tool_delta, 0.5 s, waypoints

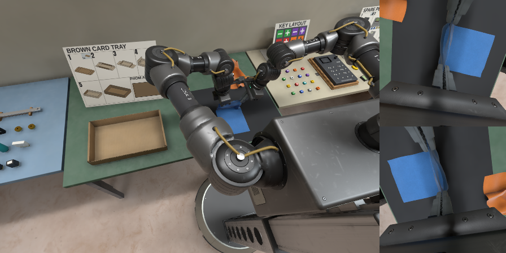R 310 739 573, -23 97 2, -21 -7 98, 2. L 201 739 545, 21 97 11, 21 6 -97, 4. Base. Camera 1606, 4 88 48, 100 -4 0

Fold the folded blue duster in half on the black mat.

R496422515483501496499 L496577516518500505499 B500500500
